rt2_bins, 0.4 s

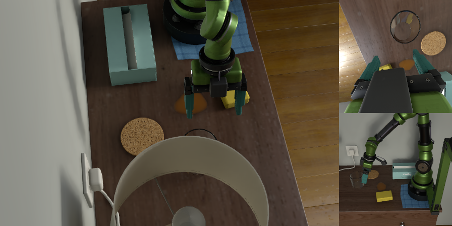R 338 -20 118, 25 -1 -97, -6 -100 -1, 94. Camera 845 -191 1060, -47 7 -88, 14 99 1

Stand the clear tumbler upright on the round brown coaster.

0 130 124 128 127 127 124 0
